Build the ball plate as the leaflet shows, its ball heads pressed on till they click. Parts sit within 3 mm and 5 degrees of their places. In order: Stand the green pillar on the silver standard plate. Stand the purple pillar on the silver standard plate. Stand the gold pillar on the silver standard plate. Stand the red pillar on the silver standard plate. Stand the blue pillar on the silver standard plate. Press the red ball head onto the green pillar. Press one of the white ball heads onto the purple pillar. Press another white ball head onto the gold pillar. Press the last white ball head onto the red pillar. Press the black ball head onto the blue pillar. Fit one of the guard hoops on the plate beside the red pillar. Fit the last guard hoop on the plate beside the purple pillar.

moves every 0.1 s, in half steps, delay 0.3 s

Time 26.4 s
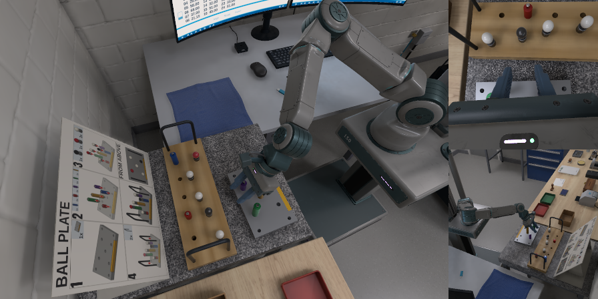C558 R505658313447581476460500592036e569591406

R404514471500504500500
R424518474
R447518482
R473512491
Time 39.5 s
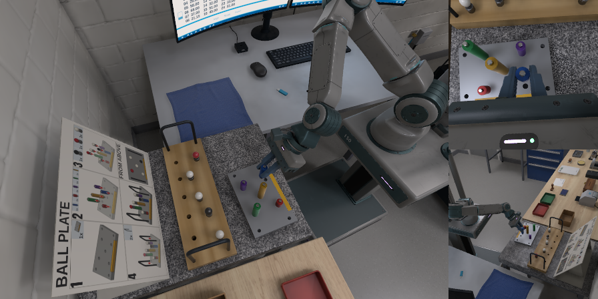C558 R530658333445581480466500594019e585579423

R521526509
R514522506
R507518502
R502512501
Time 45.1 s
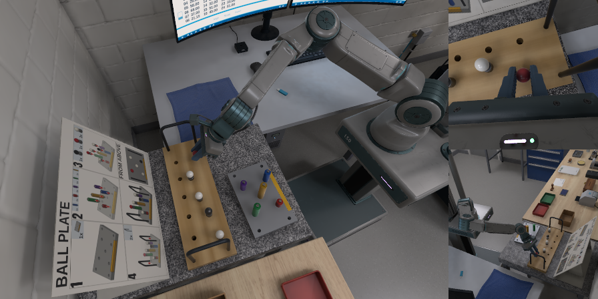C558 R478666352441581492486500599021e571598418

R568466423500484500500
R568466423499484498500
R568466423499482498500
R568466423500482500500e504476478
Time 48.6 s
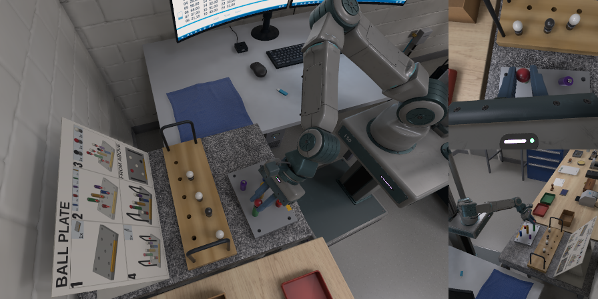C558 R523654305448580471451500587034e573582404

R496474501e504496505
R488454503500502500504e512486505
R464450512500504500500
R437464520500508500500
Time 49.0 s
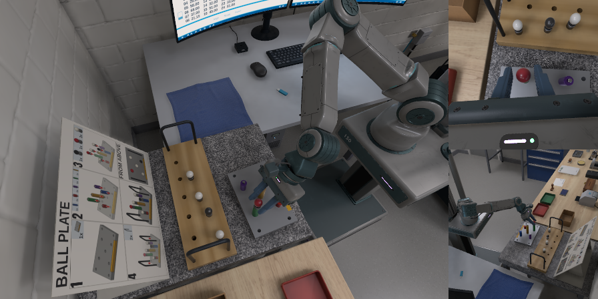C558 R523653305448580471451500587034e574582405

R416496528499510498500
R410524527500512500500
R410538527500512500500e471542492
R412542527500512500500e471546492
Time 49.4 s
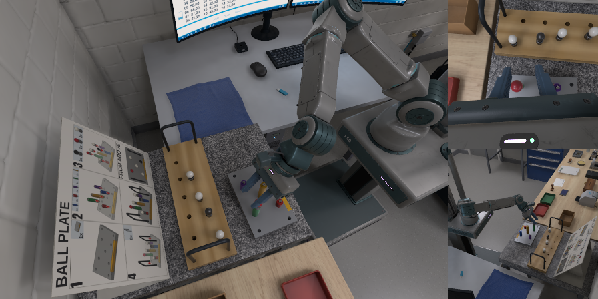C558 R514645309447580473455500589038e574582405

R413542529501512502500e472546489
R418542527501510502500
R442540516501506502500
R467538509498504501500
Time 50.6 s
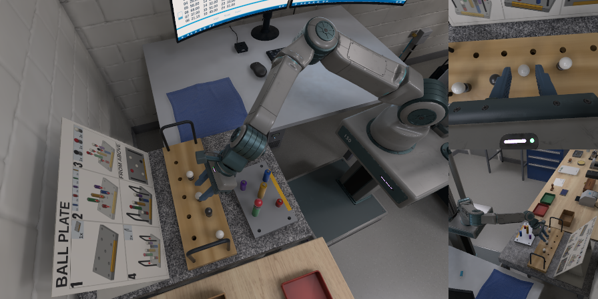C558 R484661318444580480467500594038e565597402

R488536495
R495520497
hold
hold
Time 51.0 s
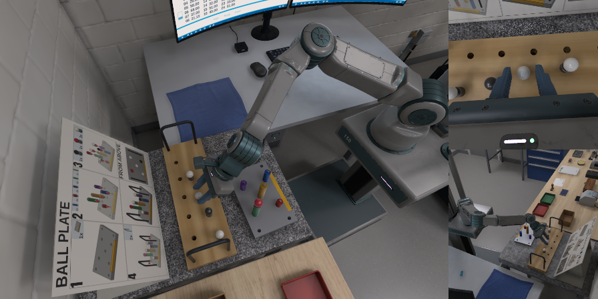C558 R481669317444580480467500594038e562602399

R501500502500500500462
hold
R500500500
hold
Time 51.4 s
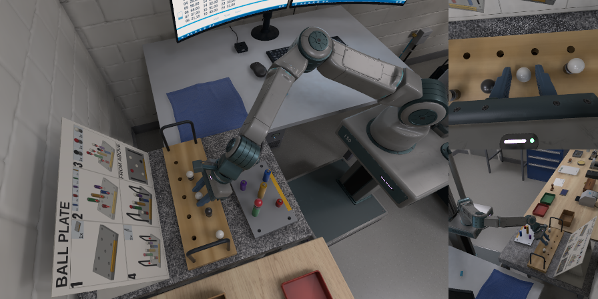C558 R481670317444580480467500594037e562602399

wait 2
R500488500
R504474501
R531464508500496500500e515476523
R561462516500492500500e525468545
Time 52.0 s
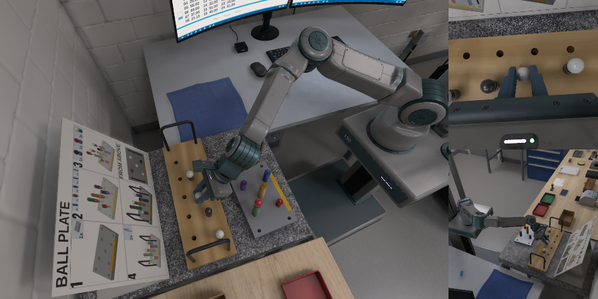C558 R481670317444580480467500594021e562602399

R581460521500488500500
R588456523500486500500
R591456522500486500500
R587462521499488498500e546462552
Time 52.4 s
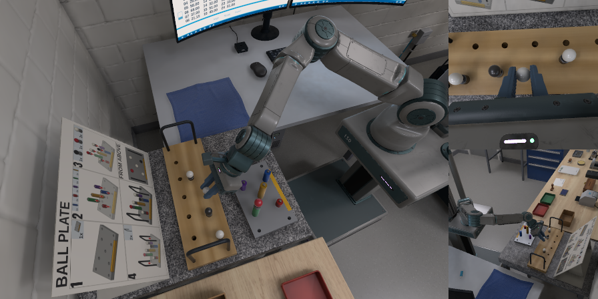C558 R492662320445580477462500593021e567595407

R565484517499490498500
R540504509
R519510503500496500500
hold
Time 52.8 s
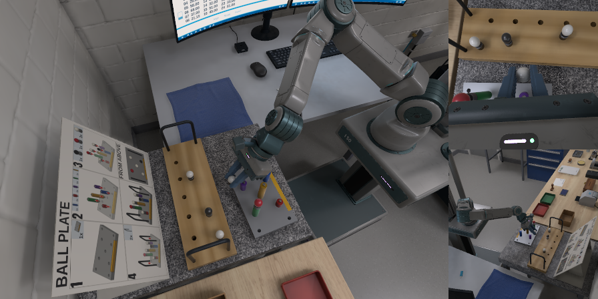C558 R509655324447580472454500589021e577586417

hold
hold
R510504506
R520508511
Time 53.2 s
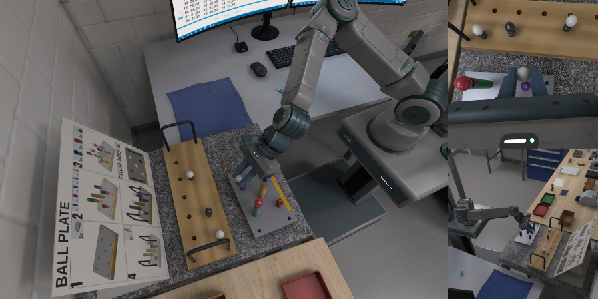C558 R511656324447580471453500588021e577586418

R520510511
R514510506
R507510504
R503510503
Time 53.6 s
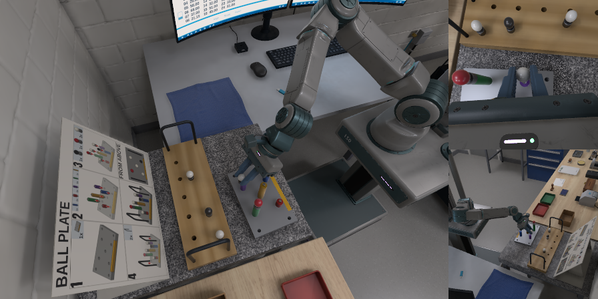C558 R514657326447580471453500588021e579586420

R500514500
R499518498
R500520500
R500524500
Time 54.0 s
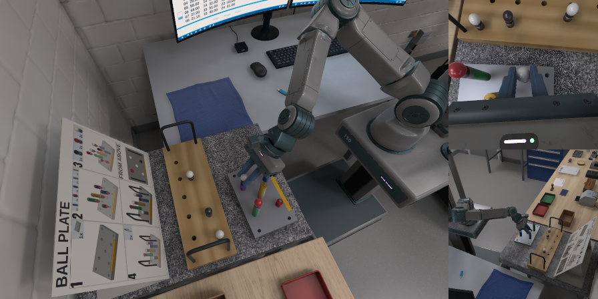C558 R515660326447580471453501588021e579586421

R500522500
hold
hold
R500508500e496508499
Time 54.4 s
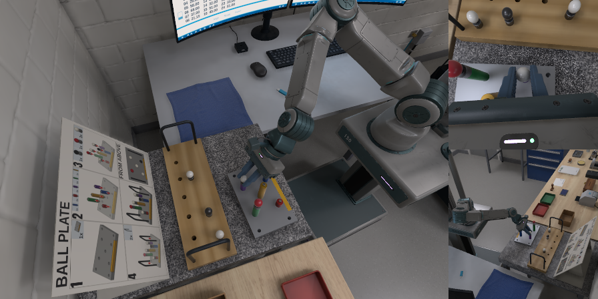C558 R515661326446579471453500588021e578587421

R500502500501500496513
hold
hold
R500498500
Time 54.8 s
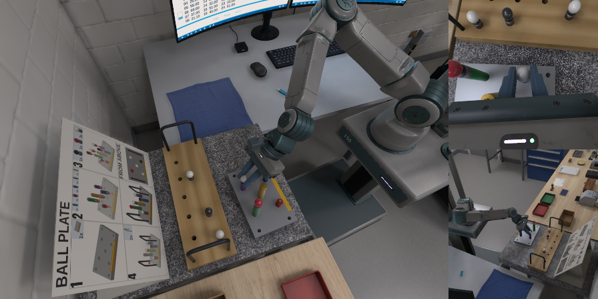C558 R515662327447580471453501588033e578588421

R498494501
R498476501
R492456502500502500504
R471446508502504499500
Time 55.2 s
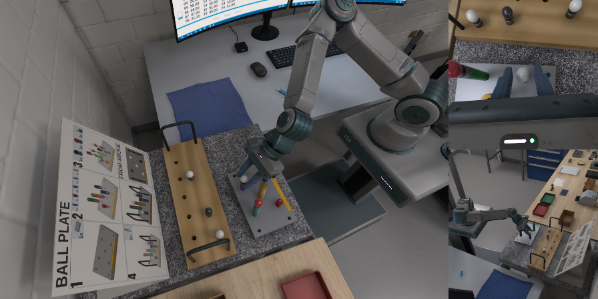C558 R515661326448580471453501588034e578588421

R447454513502508499500e497494490
R425482515500514500500e481514485
R414510518500518500500
R410526519500520500500
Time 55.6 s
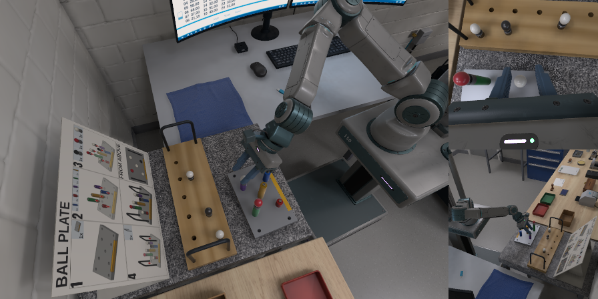C558 R509651328447581473455500590038e580584420

R410532521500518500500
R415532522500516500500
R419532521502516499500e467542470
R433526515502514499500
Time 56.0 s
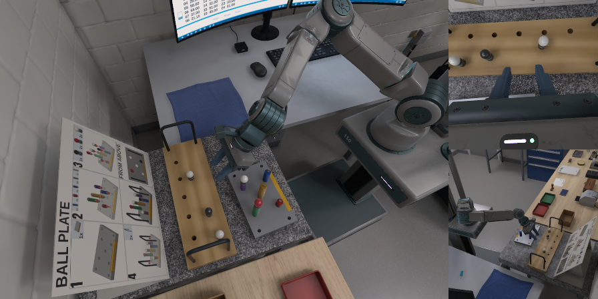C558 R491655332445581481468501595038e573590414

R453518509500510500500
R474508505
hold
R500500500501500502500
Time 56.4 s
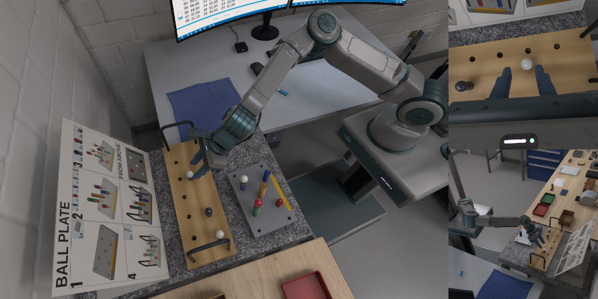C558 R477661336444582486477500597038e567597408

hold
hold
R493520498
R487540497
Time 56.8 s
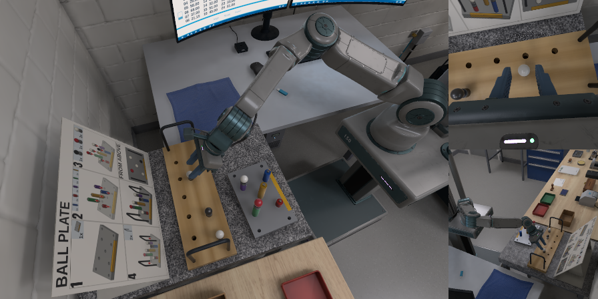C558 R476661336443581487478500597038e567597408

R484546496
R487536497
R494520500
hold
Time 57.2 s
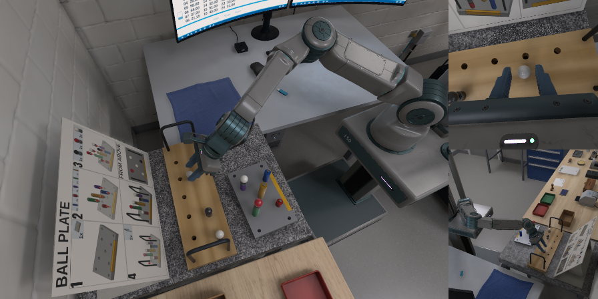C558 R473668336443581487477500597038e565601407

R500500500
R500500500500500500462
hold
hold
hold
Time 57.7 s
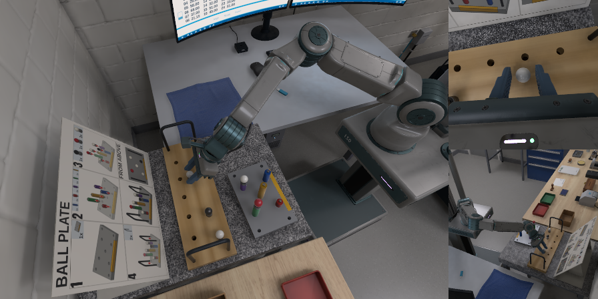C558 R472670335443581487477500597038e564603406

hold
hold
hold
hold
hold
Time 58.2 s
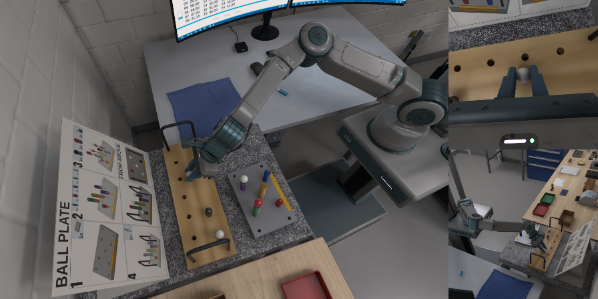C558 R472670336443581487477500597021e564603406

hold
R502488499
R506474498
R532464489500496500500
R562460478500492500500e521464521
R584456472500490500500e528456525
R594454471500490500500e531450522
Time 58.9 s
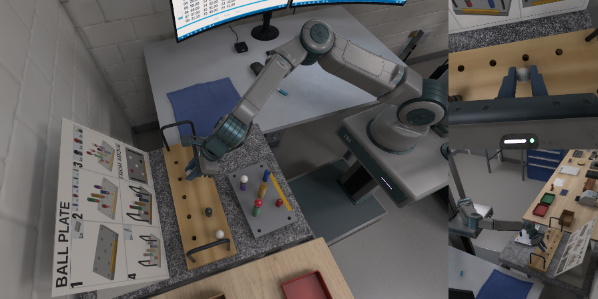C558 R475666335443581486476500597021e566599407

R596454471499490498500e534448517
R595452469499490498500e533450514
R595452467499488498500e534452511
R595452469500488500500e534454509
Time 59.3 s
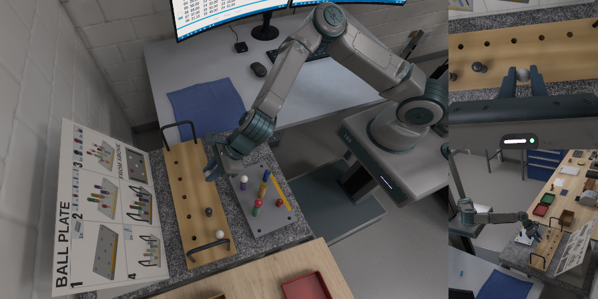C558 R494656328444581482470500595021e572589411

R595454469500488500500
R589458471500490500500
R570480476499492498500
R546502485
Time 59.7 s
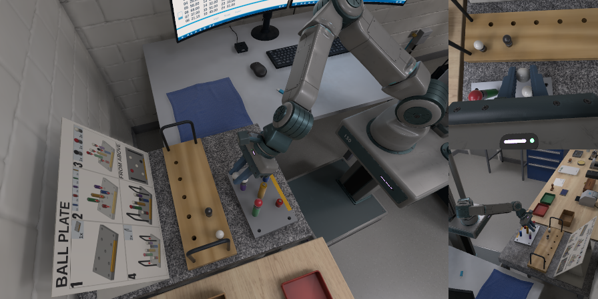C558 R514646322446581477462500592021e579579413

R521508492499498498500
hold
hold
R500500500
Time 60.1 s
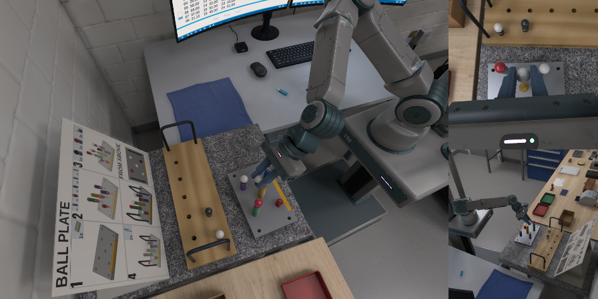C558 R524645318447581475458501591021e583575413

R502500501
R510504506
R519508509
R519510509e505502511
R514508506
